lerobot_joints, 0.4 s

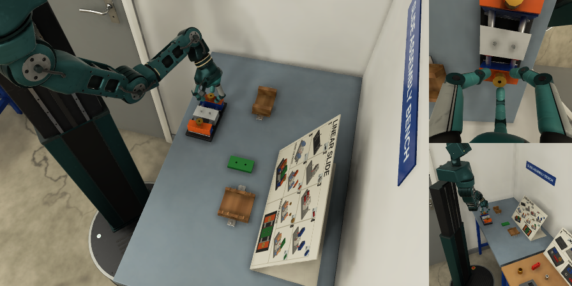R joints -109 31 62 -40 -94 -91, -8 463 72, -1 0 -100, -95 -30 1, 41, tips 0 -29 152, 24 14 152, -25 14 152. Torso joints 844. Base. Camera 791 79 1128, -49 23 -84, 51 86 -6
{"j1.pos": -109.0, "j2.pos": 30.9, "j3.pos": 62.4, "j4.pos": -39.6, "j5.pos": -93.5, "j6.pos": -91.0, "grip.pos": 27, "thumb_x.pos": 0.0, "thumb_y.pos": -28.8, "thumb_z.pos": 151.9, "index_x.pos": 24.4, "index_y.pos": 14.1, "index_z.pos": 152.0, "middle_x.pos": -25.0, "middle_y.pos": 14.4, "middle_z.pos": 152.1, "t1.pos": 843.8, "forward.pos": 0.0, "left.pos": 0.0, "turn_left.pos": 0.0}

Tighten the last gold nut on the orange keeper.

{"j1.pos": -105.5, "j2.pos": 19.8, "j3.pos": 81.0, "j4.pos": -23.6, "j5.pos": -68.5, "j6.pos": -141.6, "grip.pos": 29, "thumb_x.pos": 0.0, "thumb_y.pos": -29.6, "thumb_z.pos": 152.6, "index_x.pos": 26.5, "index_y.pos": 15.1, "index_z.pos": 151.7, "middle_x.pos": -27.0, "middle_y.pos": 15.4, "middle_z.pos": 152.1, "t1.pos": 843.8, "forward.pos": 0.0, "left.pos": 0.0, "turn_left.pos": 0.0}
